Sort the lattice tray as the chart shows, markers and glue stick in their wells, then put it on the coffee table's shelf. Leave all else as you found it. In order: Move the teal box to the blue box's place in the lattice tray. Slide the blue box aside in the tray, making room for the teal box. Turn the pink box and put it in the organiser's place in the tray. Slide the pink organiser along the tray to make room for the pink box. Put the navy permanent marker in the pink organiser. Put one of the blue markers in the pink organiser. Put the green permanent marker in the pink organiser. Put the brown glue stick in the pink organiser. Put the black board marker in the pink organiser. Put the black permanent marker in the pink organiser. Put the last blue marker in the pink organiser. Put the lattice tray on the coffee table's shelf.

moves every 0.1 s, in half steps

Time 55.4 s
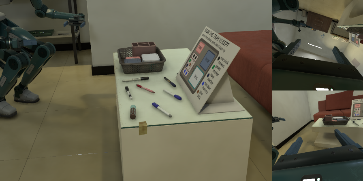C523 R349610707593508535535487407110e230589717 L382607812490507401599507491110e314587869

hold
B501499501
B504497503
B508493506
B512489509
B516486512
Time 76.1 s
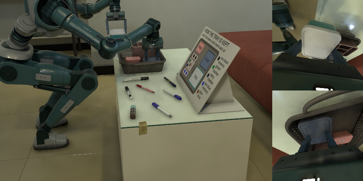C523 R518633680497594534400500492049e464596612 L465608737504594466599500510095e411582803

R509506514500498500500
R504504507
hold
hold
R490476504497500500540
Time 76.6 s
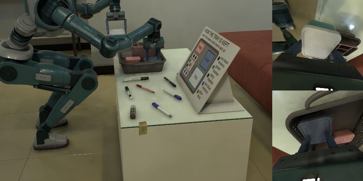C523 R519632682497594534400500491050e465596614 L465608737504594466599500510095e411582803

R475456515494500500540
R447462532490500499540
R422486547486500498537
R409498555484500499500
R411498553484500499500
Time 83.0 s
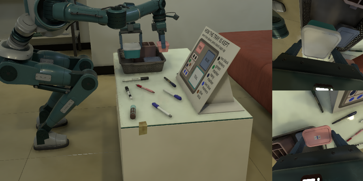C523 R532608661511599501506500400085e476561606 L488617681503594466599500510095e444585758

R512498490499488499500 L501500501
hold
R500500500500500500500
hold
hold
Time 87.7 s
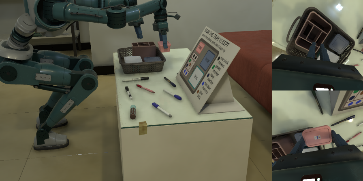C523 R533608660511599501509500400085e476560606 L501612718524597500541490409016e443568776

L514508535514532488500e486494526
L512510534512532490500e486498523
L511508532512530490500
L511508527511526491500
L509506520508520494500
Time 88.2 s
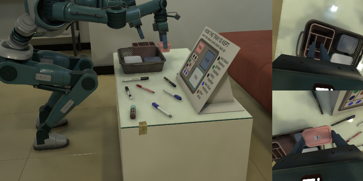C523 R533608660511599501509500400085e476560606 L504614726532595503516498401016e439567782

L504502510506510497500
hold
L499500501500500500500
hold
hold
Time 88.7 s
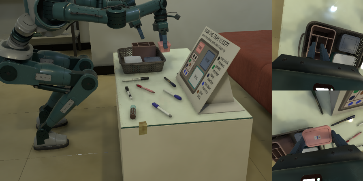C523 R533608660511599501509500400085e476560606 L504614727534594504511500401016e439567783

hold
hold
L501520501
L502538504
L502540504
L503532503
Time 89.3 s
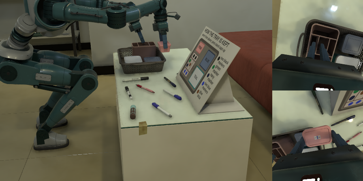C523 R533608660511599501509500400085e476560606 L505621728534594504511500401016e438570783

L500532500
L500530500
L500530500
L500526500
L500516500
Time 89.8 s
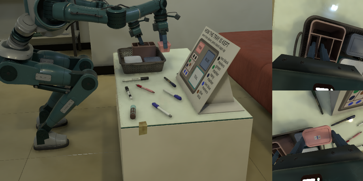C523 R533608660511599501509500400085e476560606 L505629728534594504511500401016e437574782

hold
hold
L500500500500502500484
hold
L499500501500500500500
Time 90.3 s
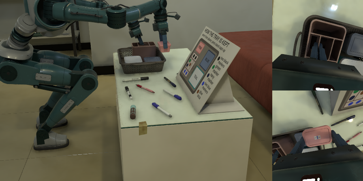C523 R533608660511599501509500400085e476560606 L505629728534594503510500401003e437574782

hold
L500500500
hold
L500496500
L500472500e504480504
L500442500
L497424500
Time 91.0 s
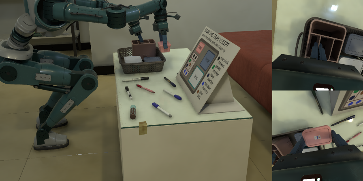C523 R533608660511599501509500400085e476561606 L505623728534594504511500401003e438571783

L487422499
L460438495
L433458492500502500500
L429480493
L442494494500502500500e485496519
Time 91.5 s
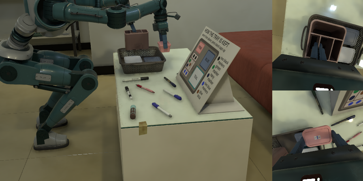C523 R533608660511599501509500400085e476561606 L493609727534594503510500400003e435566788

L467500497e490496513
L490500499
hold
hold
hold
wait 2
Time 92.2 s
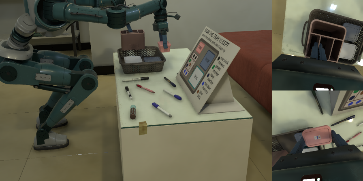C523 R533608660511599501509500400085e476561606 L489609726534594503509500400003e434565790

R492500528 L497524500
R484502557 L496550499500498500500
R481504578 L497562500
R478504587 L499560499
R477504594500498500500 L500552500
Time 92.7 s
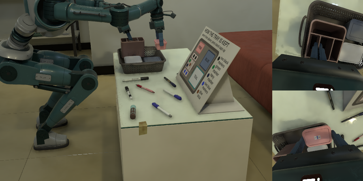C523 R529609678511599501510500400085e478561616 L488623726534594503510500400003e433571789

R477504594 L500540500
R477504594 L500528500
R477504594 L500522500
R477504594 L500512500
R477504594 L500504500500500500514
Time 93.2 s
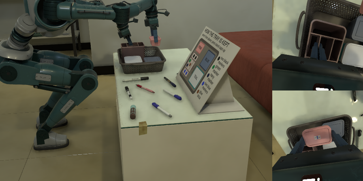C523 R523610704510599501510500401085e479561637 L488629726534594504510500400003e432575789

R477504594
R477504591
R481504575
R486502556 L500494500
R494500530 L500468500e504478504
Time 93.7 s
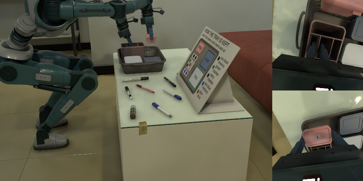C523 R518611724510599501510500401085e473560658 L488628726534594503510500400017e432575789

L497440503499500499521
L493432521491496495500
L488442541483492489500
L486464558476490482500
L483482567473488479500
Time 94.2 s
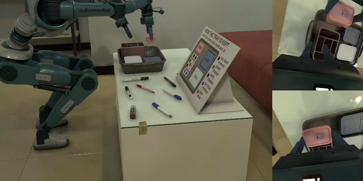C523 R518611724511599501510500401085e473559659 L486614736544590493515485402038e423570799

L481490573471486478500
L481490573471486478500
L482490574471488478500
L482490577471488478500
L482488580471486478500
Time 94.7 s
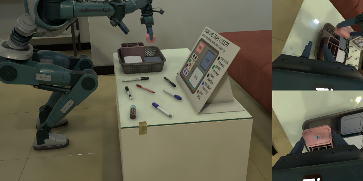C523 R518611724511599501510500401085e473559659 L480611756562575477521456413038e391568814

L481488578471486478500
L478488576471488478500
L478486573471488478500
L478488564474488481500
L479490551477490484500
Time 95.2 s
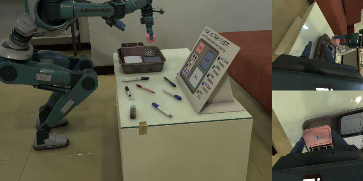C523 R518611724511599501510500401085e473559659 L474608775578555469520432430038e366556817

L478492543481492485500
L482494533486494489500
L489496523491496492500
L492496520494496494500
L492496520493498496500e480506495
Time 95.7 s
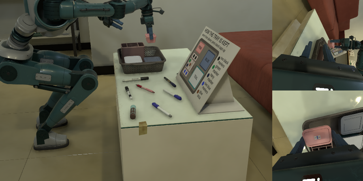C523 R518611724511599501510500401085e473559659 L471606781584545469518424438038e358551815

L491496519491498495500e479512496
L489494520491498492500e474516492
L489494520493496493500e474520489
L491496519493496493500
L486496523490496490500
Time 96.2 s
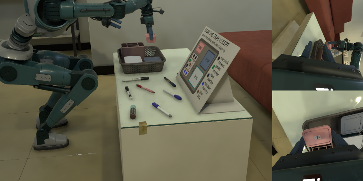C523 R518611724511599501510500401085e473560659 L468605787587537468515418445038e352556813

L484496529486494489500
L488496519490496493500
L494498506
hold
hold
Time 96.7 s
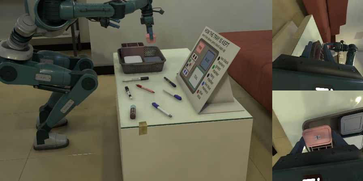C523 R518611724511599501510500401085e473560659 L466604790589532468512414450038e346561811

R503520494499502501500
R507540490
R506554494500502500500
R501554499 L500498500499500499500
R500556500
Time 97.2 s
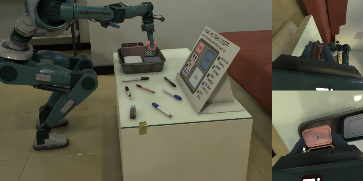C523 R519622722510599500509500400085e472565660 L466604790589531468512414450038e346561811

R500554500
R499552501
R499550501
R500542500
R500532500
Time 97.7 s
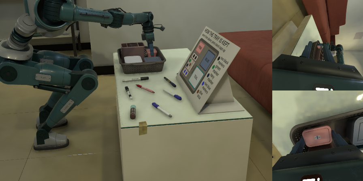C523 R519635722510599500509499400085e470571662 L466604790590531468512414450038e346562811

R500522500
R500518500
R500510500
R500504500500500500514
R500502500500500500508
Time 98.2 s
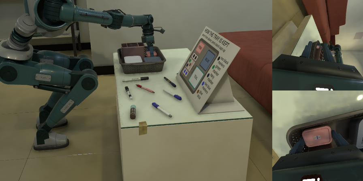C523 R519639722510599500509499400093e469573663 L466604790590531468512414450038e346562811

hold
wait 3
R500494500
R500466500
R501436499
R503418497 L500500500
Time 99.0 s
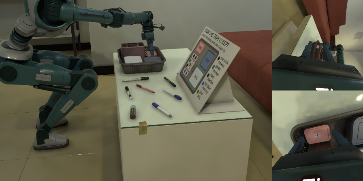C523 R519634722511599500509499400093e471570661 L466604790590531468512414450038e346562811

R503416491501504501500
R508428463504512504500
R514452430509522505460
R519484408510530507460
R522506399513534507460
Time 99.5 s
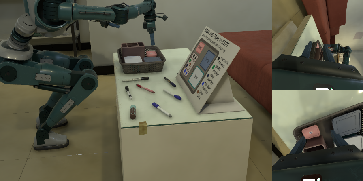C523 R522617710508600505494506400082e478564643 L466604790590531468512414450038e346562811

R520516395514534508460
R521516393514536508460
R521518393512536508464
R522516396512534508500
R523516395513534507500
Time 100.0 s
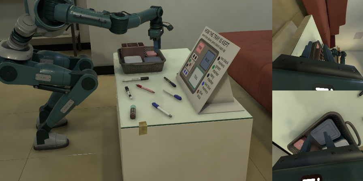C523 R527621681505599516461516409037e477570615 L466604790590531468512414450038e346562811

R523516395513534507500
R523516395514536508500
R524516396514536508500
R524516396513534507500
R524516396513534507500
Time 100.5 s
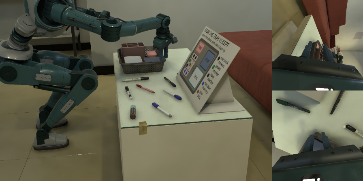C523 R533625652506596527433524429028e469573594 L466604790590531468512414450038e346562811

R523516395513534507500
R524514396513534507500
R526514395513536507500
R524516396513536507500
R523522403513532507500
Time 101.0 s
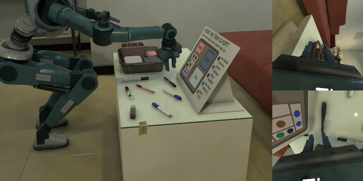C523 R540629624510593536413526459028e462574583 L466604790590531468512414450038e346562811

R519530419510526507500
R512538450506516503500
R504544482
R500530497
R500512500
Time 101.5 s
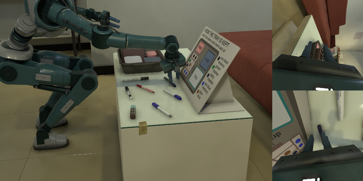C523 R542638612513591540408526471028e461577584 L466604790590531468512414450038e346562811

hold
hold
hold
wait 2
R499504499
R496508499500498500500
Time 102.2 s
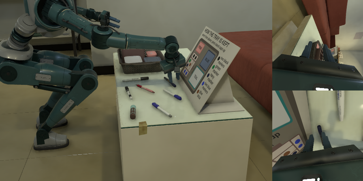C523 R542639612513591540408526471028e461577584 L466604790590531468512414450038e346562811

R496510499500496500500
R496510499500496500500
R497512500
R500512500
R500512500
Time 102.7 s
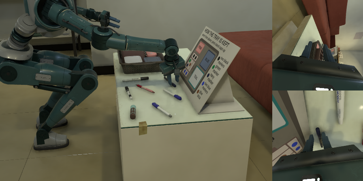C523 R541642612512591540408526469028e461578584 L466604790590531468512414450038e346562811

R500512500
R500512500
R500512500
R500510500
R500500500
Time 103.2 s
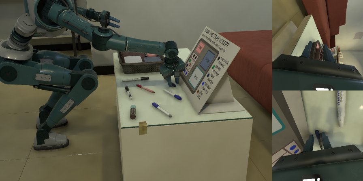C523 R541644612512591540408526469028e461579585 L466604790590531468512414450038e346562811

R500502500
hold
hold
hold
hold
R500502500500500500480
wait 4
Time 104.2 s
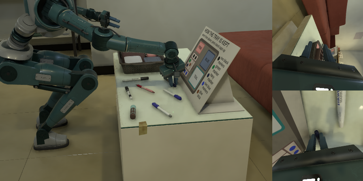C523 R541644612512591540408525469014e461579585 L466604790590531468512414450038e346562811

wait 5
R500498500
hold
R500498500
hold
hold
R500468503
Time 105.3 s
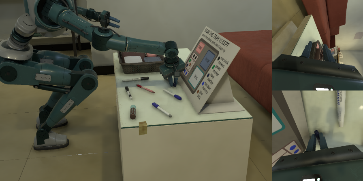C523 R541644612512591540408525469014e461579585 L466604790590531468512414450038e346562811

R499440507500496497500
R492432523498488487500
R483442544498480479500
R479446557498474476500
R479450560499474475500
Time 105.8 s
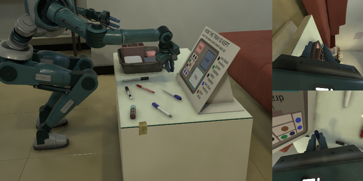C523 R538628620519590540418536457014e457574577 L466604790590531468512414450038e346562811

R480450558499474475500
R477452559499474475500
R480454558497472475500
R479458557497472475500
R479460557499474475500
